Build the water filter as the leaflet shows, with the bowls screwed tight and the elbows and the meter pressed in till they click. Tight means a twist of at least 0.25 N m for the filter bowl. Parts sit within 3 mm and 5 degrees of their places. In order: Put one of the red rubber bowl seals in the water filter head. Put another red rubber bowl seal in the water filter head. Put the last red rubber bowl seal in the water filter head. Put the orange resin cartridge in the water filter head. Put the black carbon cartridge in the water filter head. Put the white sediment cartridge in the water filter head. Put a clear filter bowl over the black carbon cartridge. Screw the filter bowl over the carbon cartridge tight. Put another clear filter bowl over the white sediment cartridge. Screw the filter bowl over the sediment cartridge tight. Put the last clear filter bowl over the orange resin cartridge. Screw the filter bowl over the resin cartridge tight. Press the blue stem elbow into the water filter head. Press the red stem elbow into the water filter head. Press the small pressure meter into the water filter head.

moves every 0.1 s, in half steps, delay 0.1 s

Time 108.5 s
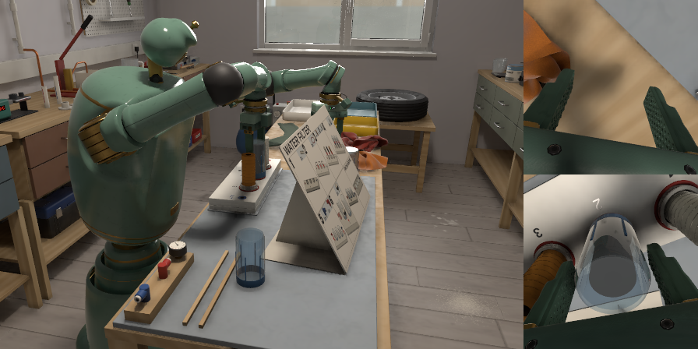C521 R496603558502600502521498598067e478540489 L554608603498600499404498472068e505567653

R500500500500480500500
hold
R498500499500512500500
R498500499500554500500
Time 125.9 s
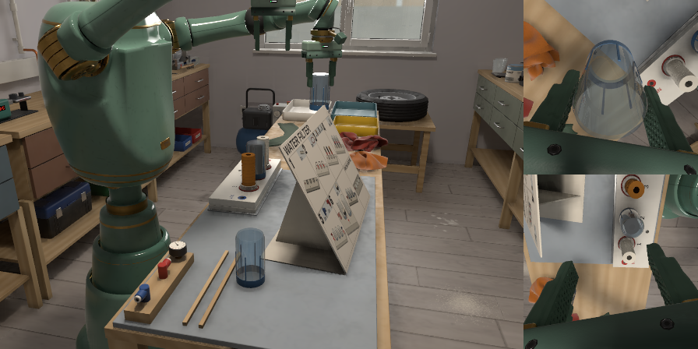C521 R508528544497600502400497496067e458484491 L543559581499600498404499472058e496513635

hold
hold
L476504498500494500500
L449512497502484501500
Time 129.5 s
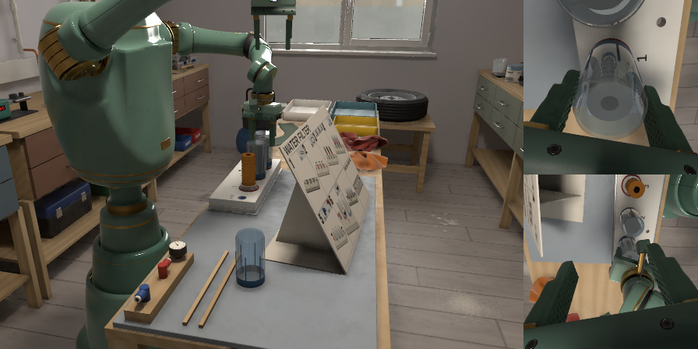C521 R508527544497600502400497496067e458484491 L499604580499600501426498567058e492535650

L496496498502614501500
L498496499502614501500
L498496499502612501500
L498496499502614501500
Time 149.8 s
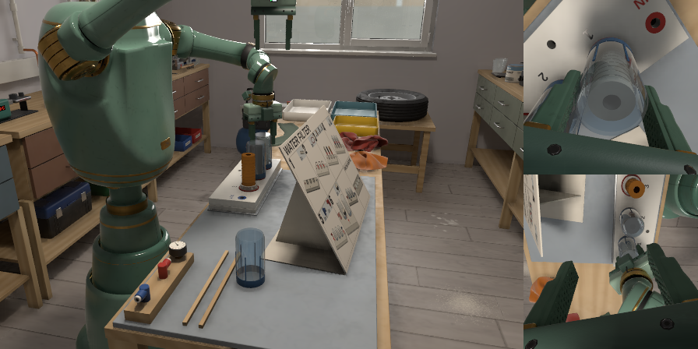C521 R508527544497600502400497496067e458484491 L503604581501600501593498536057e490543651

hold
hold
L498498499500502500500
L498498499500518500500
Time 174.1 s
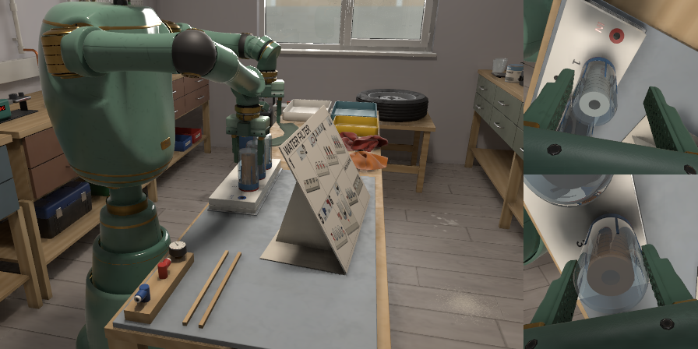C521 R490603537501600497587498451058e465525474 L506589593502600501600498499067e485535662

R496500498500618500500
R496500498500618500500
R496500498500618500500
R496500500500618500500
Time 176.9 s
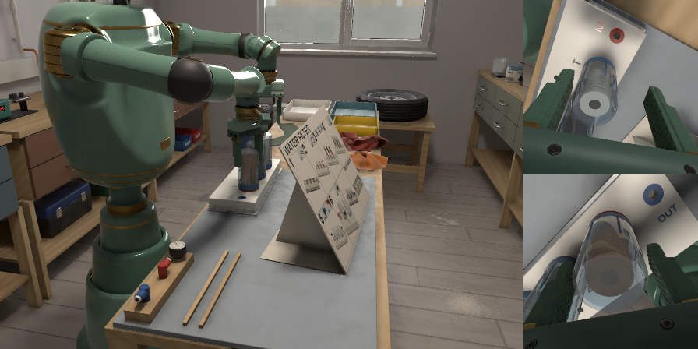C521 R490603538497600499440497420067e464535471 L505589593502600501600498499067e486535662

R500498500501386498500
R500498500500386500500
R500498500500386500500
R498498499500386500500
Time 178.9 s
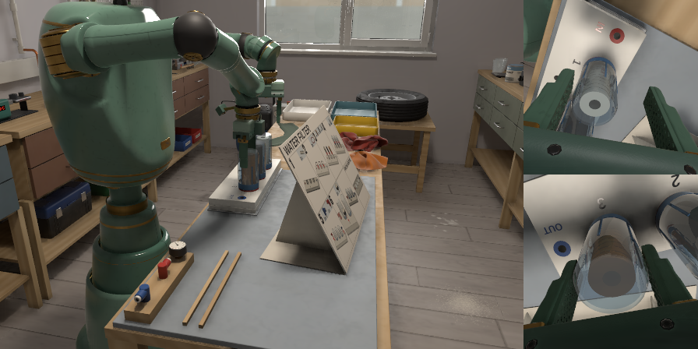C521 R491603536502600502529498596058e466515478 L505589593502600501600498499067e486535662

R500500500500604500500
R500500500500608500500e499524490
R500500500500608500500
R498500499500608500500
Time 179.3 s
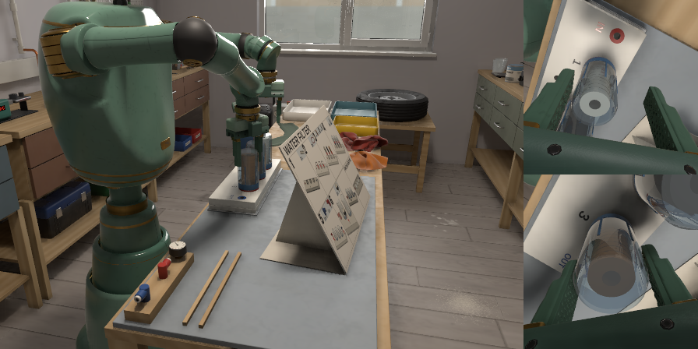C521 R491604536503600499590498543058e466520476 L505589593502600501600498499067e485535662

R498500499500608500500
R498500499502608501500
R496500498502606501500
R496500498500608500500
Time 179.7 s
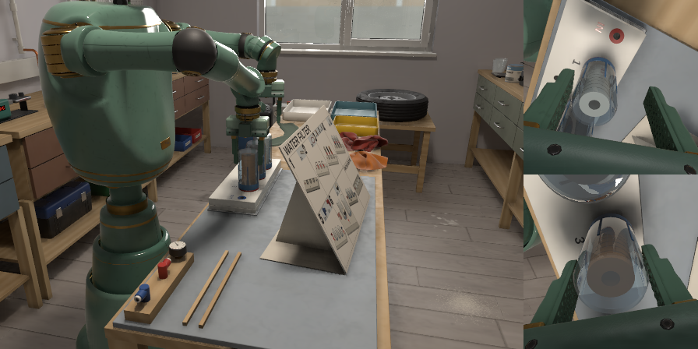C521 R490604536502600498596498474058e466523474 L506589593502600501600498499067e485535662

R496500500500608500500
R496500500500608500500
R496500500500608500500
R496500500502608501500
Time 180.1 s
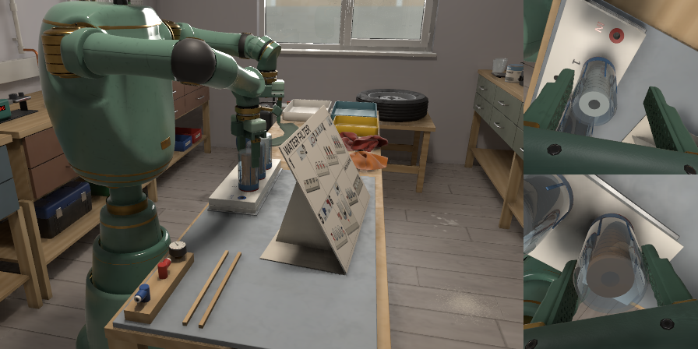C521 R490604537499600497538497408058e465529473 L506589593502600501600498499067e485535662

R496500500502608501500
R496500500502608501500
R495500502502608501500
R495500502502608501500
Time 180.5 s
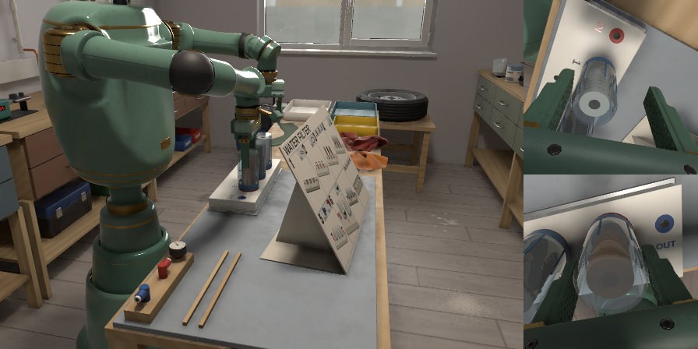C521 R490604538497600498459497409058e464534471 L506589593502600501600498499067e485535662

R496500503502606501500
R496500503502602501500
R496500503502584501500
R496500503500562500500
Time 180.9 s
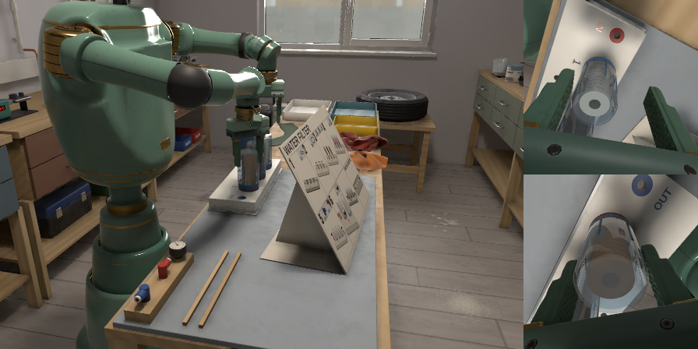C521 R491604538497600501407497464058e462540471 L505589592502600501600498499067e485535662

R496500503500546500500
R496500503500536500500
R496500503502520501500
hold
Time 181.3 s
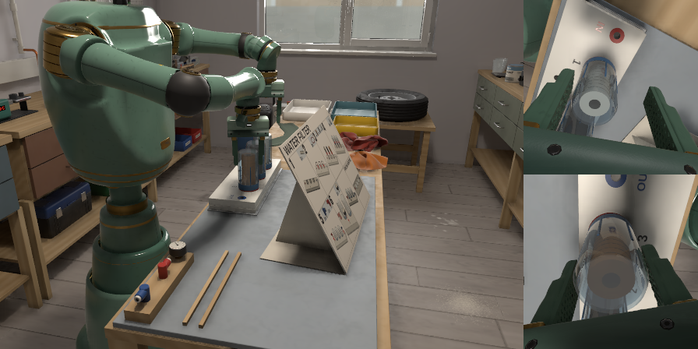C521 R491604538497600501400497494058e462542471 L506589592502600501600498499067e485535662

hold
R497500501500514500500
R497498501500526500500
R497498501500520500500
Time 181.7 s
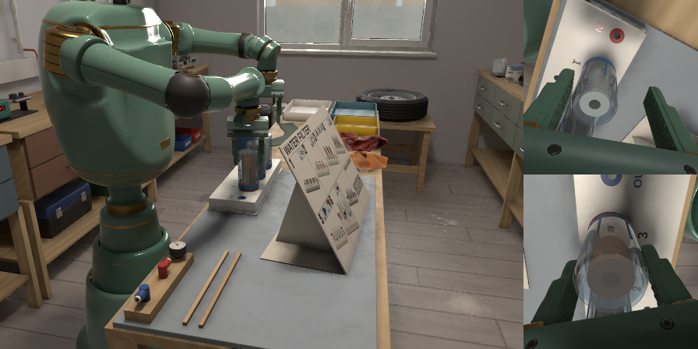C521 R491604538498600502400498500057e462543471 L506589593502600501600498499067e485535662

R497498501500508500505
hold
hold
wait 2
R497500501500510500500
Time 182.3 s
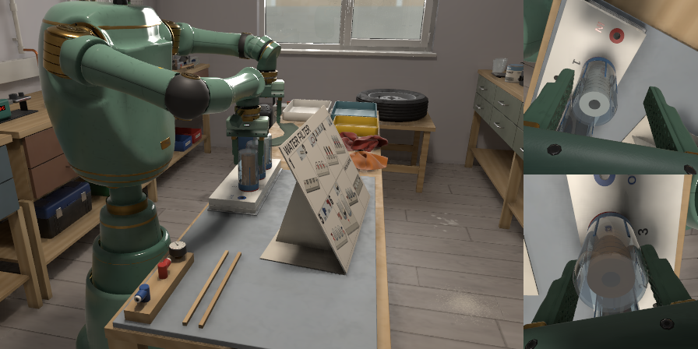C521 R491604538498600502400498509056e462544471 L506589593502600501600498499067e485535662

R497500501500518500500
R497500501500516500500
hold
hold
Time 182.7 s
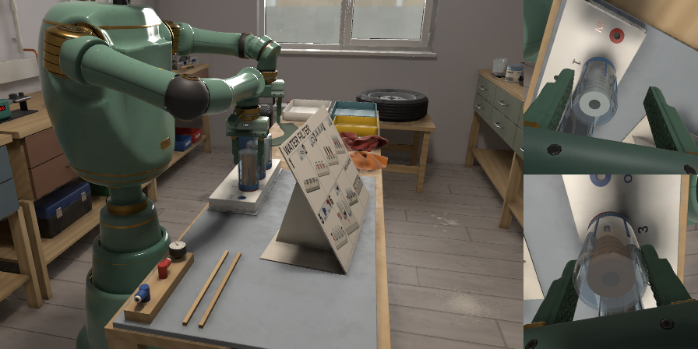C521 R491604538498600503401498516057e461544471 L506589593502600501600498499067e485535662

R497500501500504500514
R497500501500504500511
R500498500500502500500
hold
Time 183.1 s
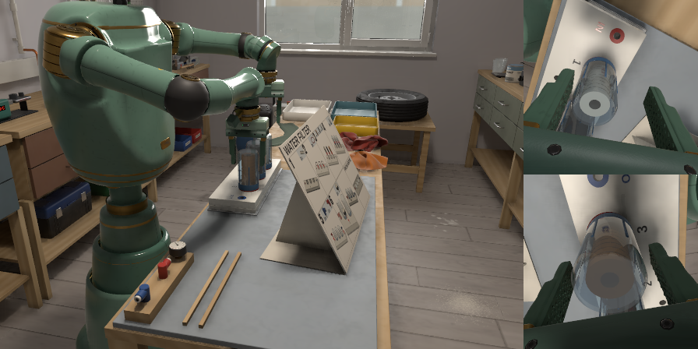C521 R491604538498600503402498518067e461545471 L505589593502600501600498499067e485535662

hold
hold
R498482499 L503486515
R498462499 L508472532
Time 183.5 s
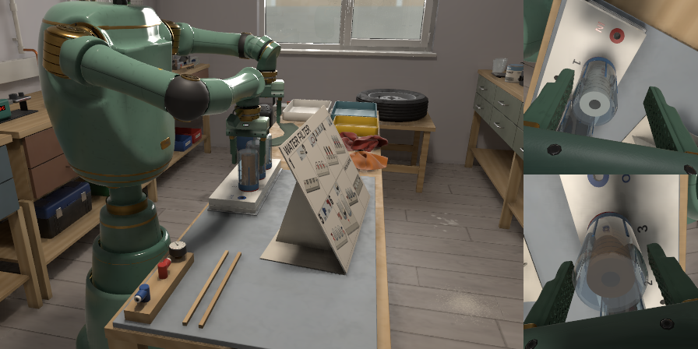C521 R491603538498600503402497518067e462544471 L505589593502600501600498499067e485534663

R497448496 L512456552
R495448488 L517444569
R489462457 L518436574
R483482424 L518436571
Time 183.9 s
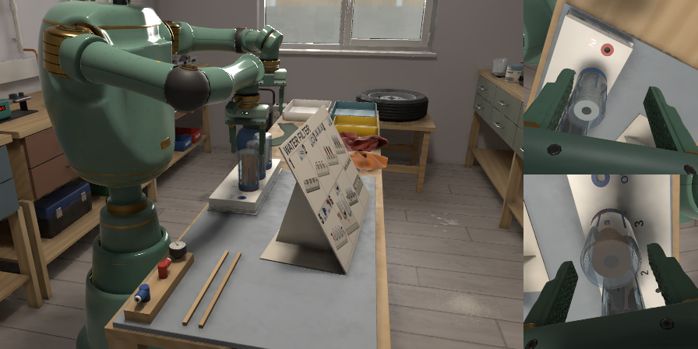C521 R491594537498600503402498518067e462539469 L508580603502600501600498499067e480530670

R476502411 L513448555
R476512416 L508466539
R481514435 L505484521
R488510455 L501494510
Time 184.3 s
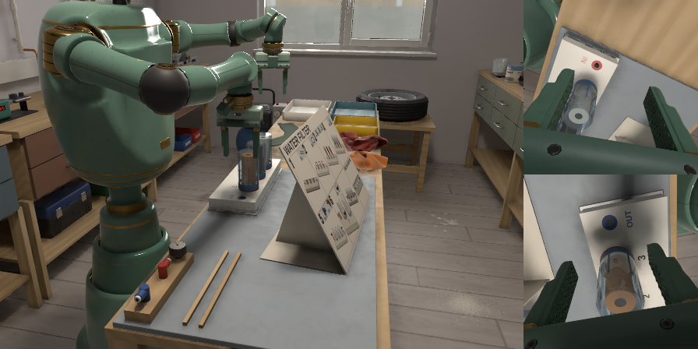C521 R486594518498600503402498518067e451538452 L511569616502600500600498499067e473525678

R495506477
hold
hold
hold
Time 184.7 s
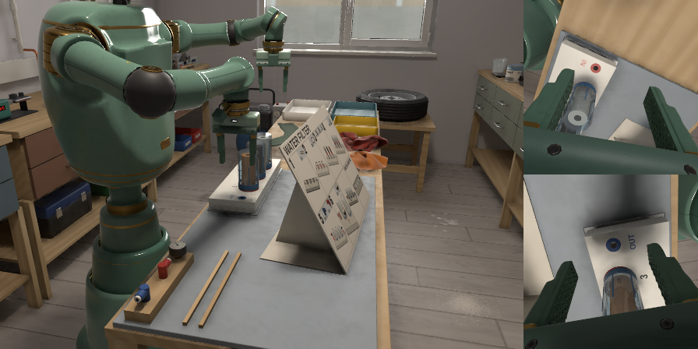C521 R485595514498600503402498518067e449538449 L511569617502600501600498499067e473525678

hold
hold
B499496500
B497488500
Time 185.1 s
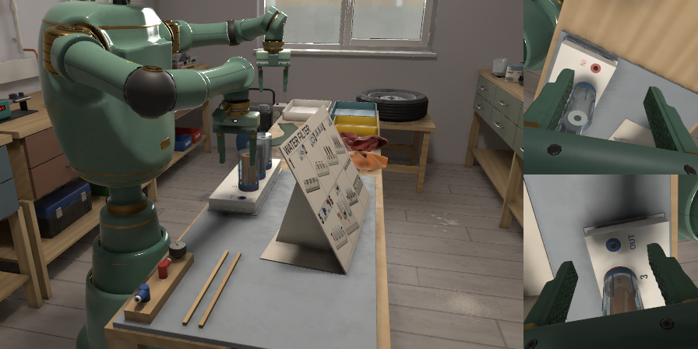C521 R485595514498600502402497518067e449538449 L511569617502600501600498499067e473525678

B495479500
B493471500
B491465500
B490459500
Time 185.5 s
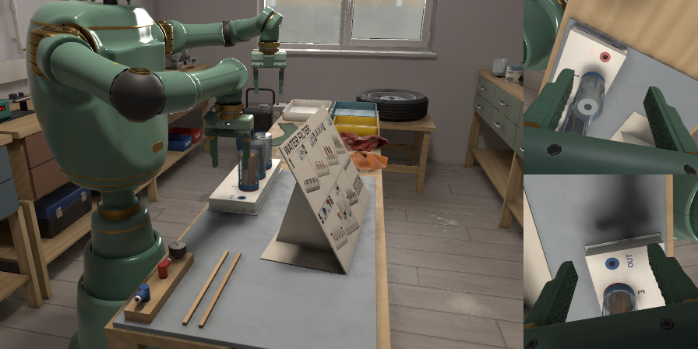C521 R479595502498600502402497518067e443538438 L506569605502600501600498499067e467525666

B489454499
B488450499
B487449500
B487449500
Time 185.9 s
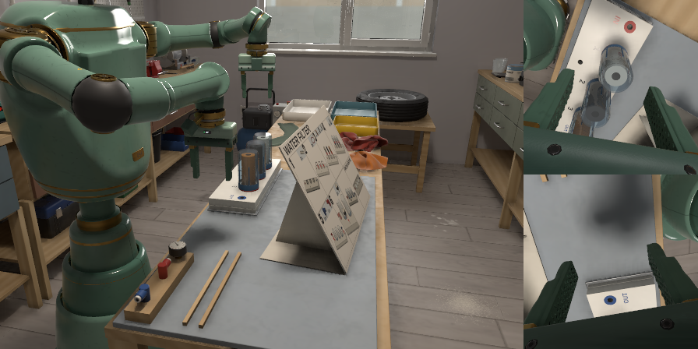C521 R469595483498600503402497518067e433538419 L496569586502600501600498499067e457525647

L499500502 B488450500
B489454500
R500500500 B489458499
B491464499
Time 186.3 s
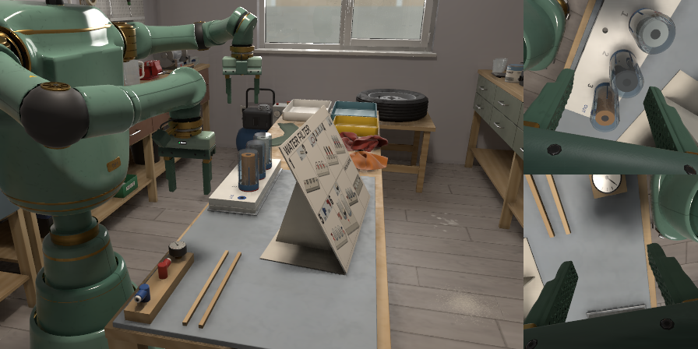C521 R461595466498600503402497518067e426538404 L487569569502600501600498499067e450525632

B493471500
B495479500
B497487500
hold
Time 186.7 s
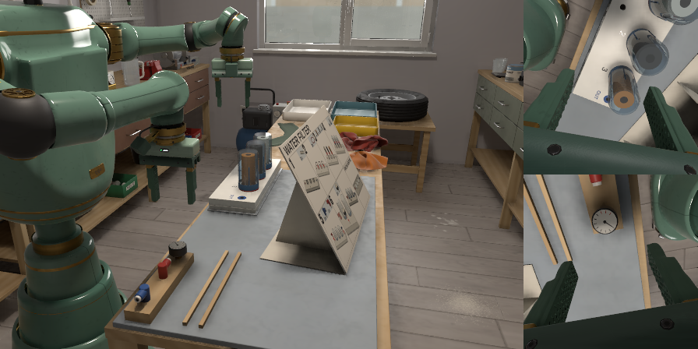C521 R455595455498600503402498518067e419538391 L481569558502600501600498499067e443525619

hold
hold
hold
hold
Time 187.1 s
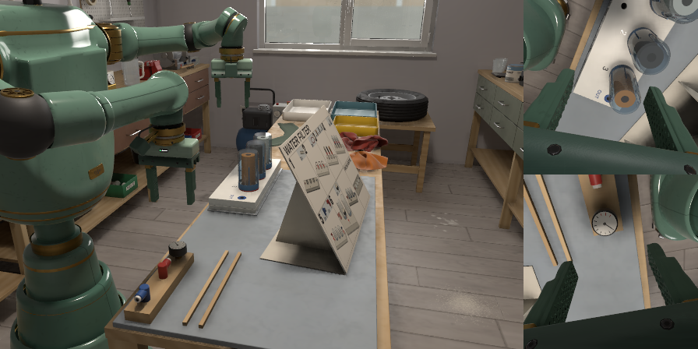C521 R455595455498600502402497518067e418538391 L482569558502600501600498499067e443525619

R495504481503500499468
R492512461505500498500
R487520436510502499500
R484526418515502497500
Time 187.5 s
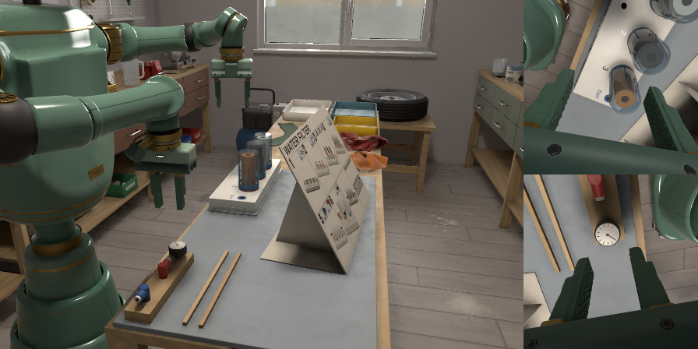C521 R454597449499600505402498518035e415538387 L482569558502600501600498499067e443525619

R481528407519502495500
R478528403522502494500
R477528401523504495500
R481530403522504494500
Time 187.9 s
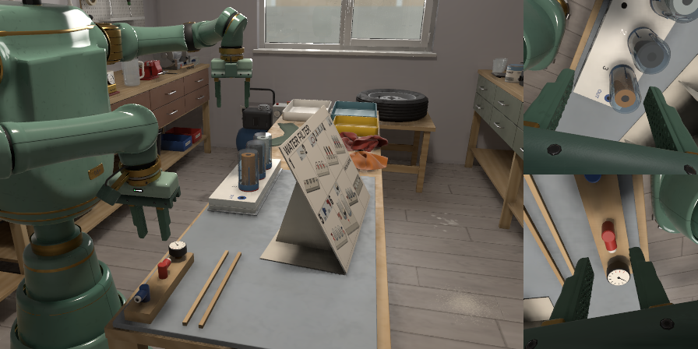C521 R450603429502598521402498520035e394541374 L482569558502600501600498499067e443525619

R482536408519502495500
R485540423515502497500
R491540454511502497500
R498536483506502497500
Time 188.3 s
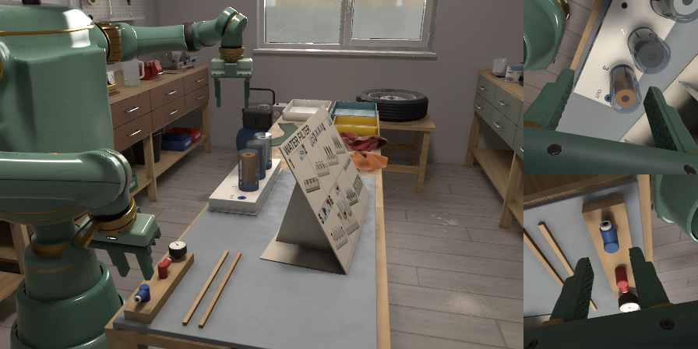C521 R446611411506594534402498522035e376541369 L481569558502600501600498499067e443525619

R498522499
hold
hold
hold
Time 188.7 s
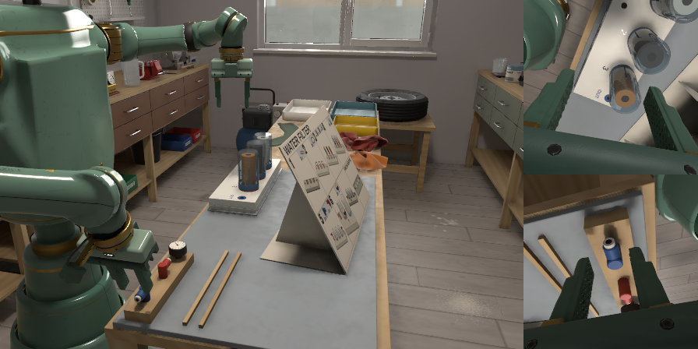C521 R446615410507593535402499522035e375543369 L482569558502600501600498499067e443525619

R505512512
R508524523
R505532528499502502500
R503532527
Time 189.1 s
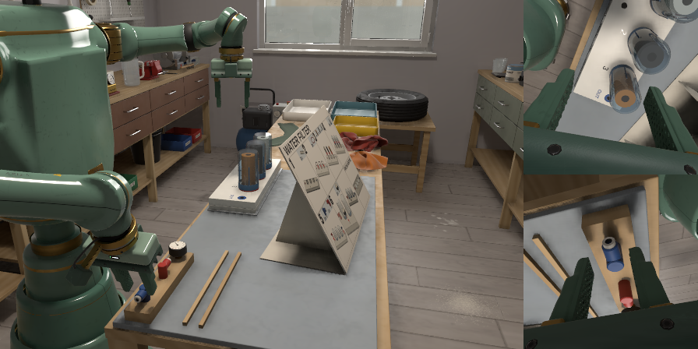C521 R447618413507593535402499522035e377545369 L482569558502600501600498499067e443525619

R503528515
R498522504
R496514498
R498504499
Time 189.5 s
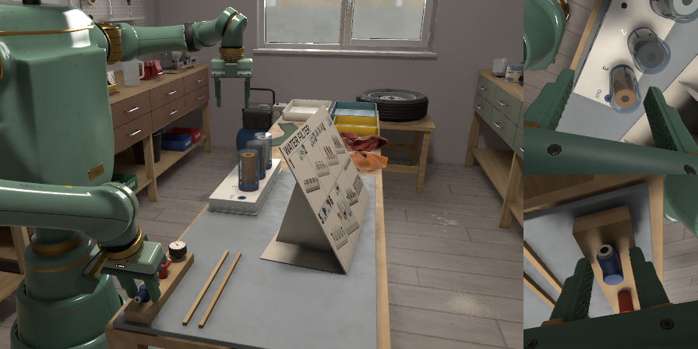C521 R447624416506593535403498523035e379548371 L482569558502600501600498499067e443525619

hold
R500498500500500500473
hold
hold
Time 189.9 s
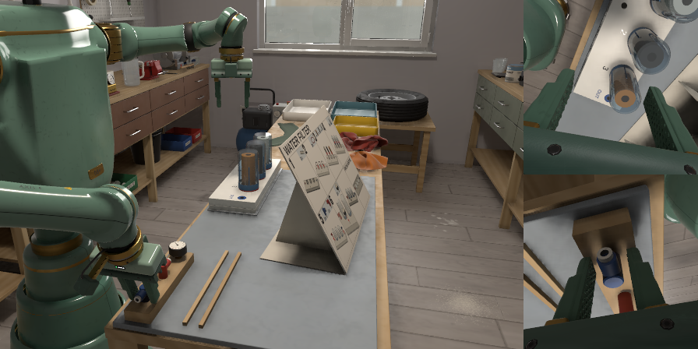C521 R448624416506593535403498523016e379548371 L482569558502600501600498499067e443525619

hold
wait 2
R499484502
R501468503e499478493
R504452509e501476494
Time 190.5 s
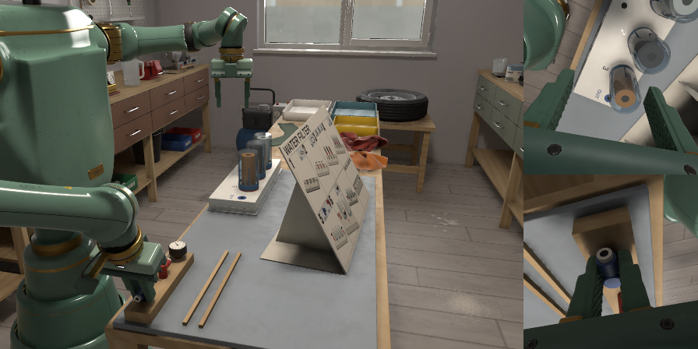C521 R448622416507593535403498523016e379546370 L482569558502600501600498499067e443525619

R508442523
R519440549
R529444575
R536456593
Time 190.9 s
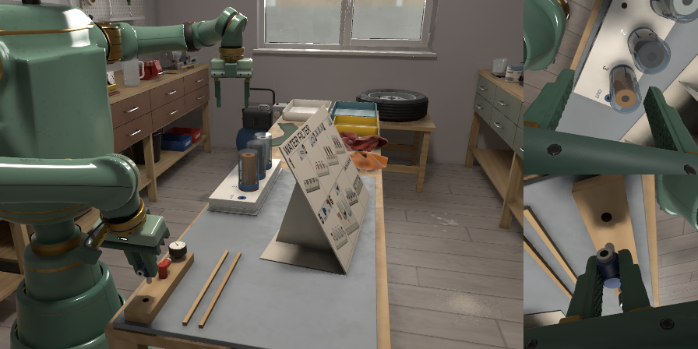C521 R450611421507593535403498523016e381544370 L481569558502600501600498499067e443524619

R541468600
R542476606
R541482607
R539488606501498498500e583510557
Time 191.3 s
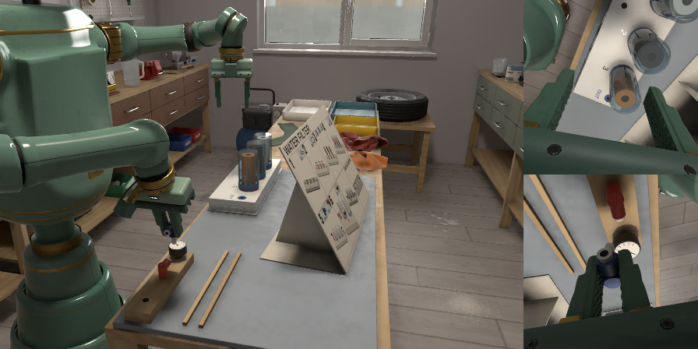C521 R459604446506594535403498523016e402548381 L482569558502600501600498499067e443524619

R539494608e581510565
R539498606e575512571
R536502604
R536500604
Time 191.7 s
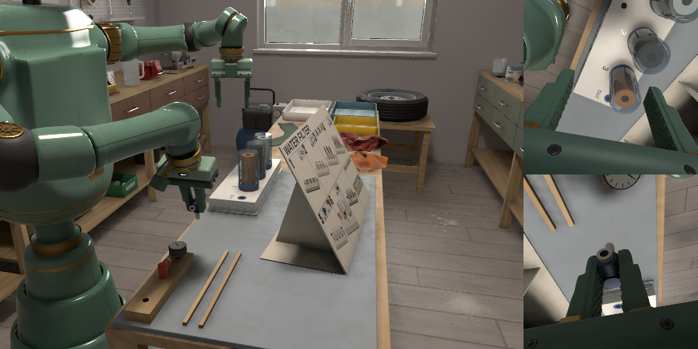C521 R468603469506594535402498522016e419550396 L482569558502600501600498499067e443525619

R539500604501498498500
R541504607
R539508606
R539508606
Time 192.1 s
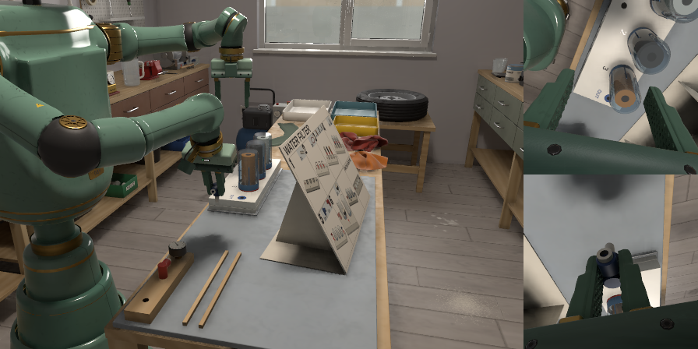C521 R477603492505593535402498521016e431551417 L482569558502600501600498499067e443525619

R538510605
R539518599
R537530587501500498500
R524538556
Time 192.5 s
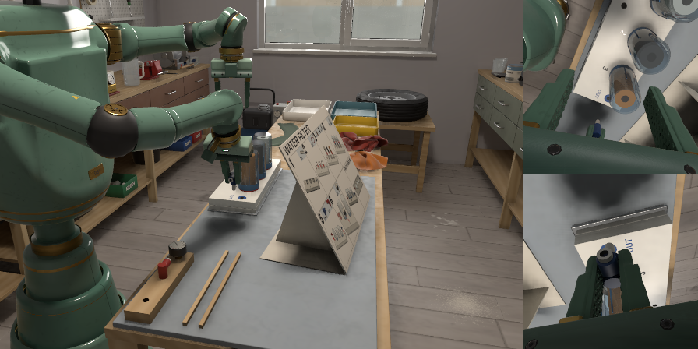C521 R484606512505594535402498521016e435551436 L482569558502600501600498499067e443525619

R512540527
R506524506
hold
hold
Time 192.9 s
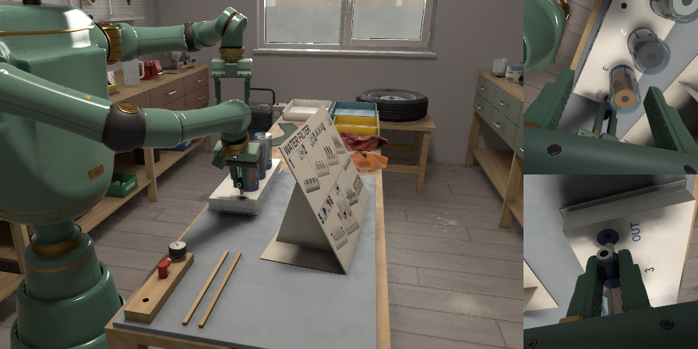C521 R487613521505593535402498521016e435554448 L482569558502600501600498499067e443525619

hold
R498502499
R498506499
R498508499
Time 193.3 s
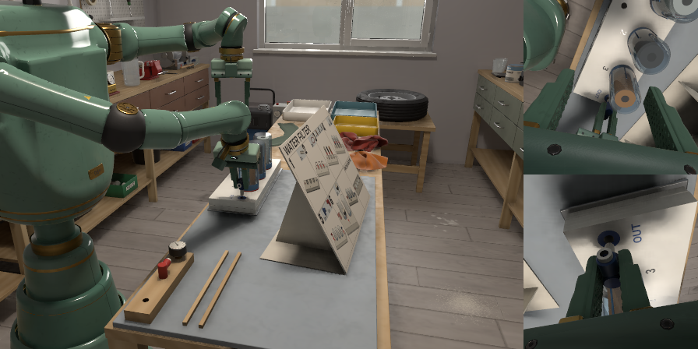C521 R487614521506593536402498521016e435554448 L482569558502600501600498499067e443525619

R498510499
R498510499
R498510499
R498510499
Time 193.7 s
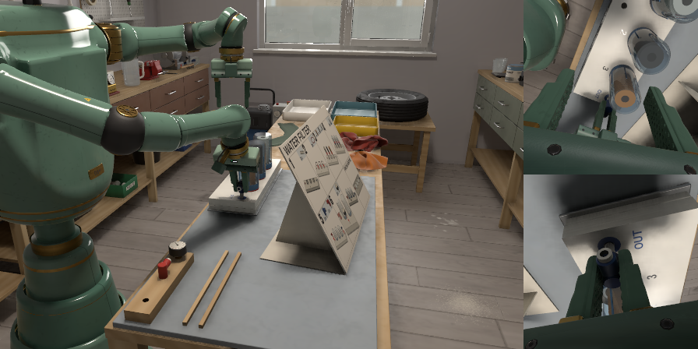C521 R487616520506593536402498521016e434555448 L482569558502600501600498499067e443525619

R498512499
R498512499
R498510499
R500510500
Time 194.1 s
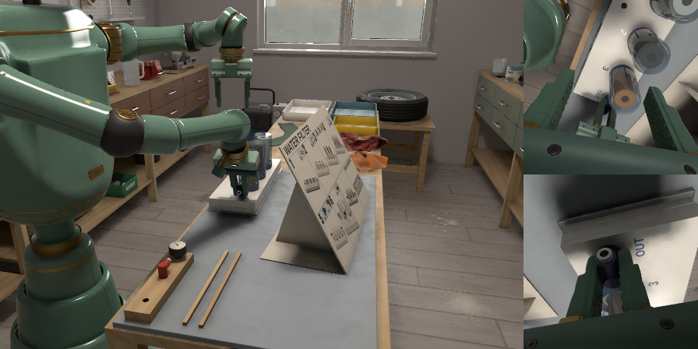C521 R487619520506593536402498521016e433557448 L482569558502600501600498499067e443525619

R500510500
R498510499
hold
hold
hold
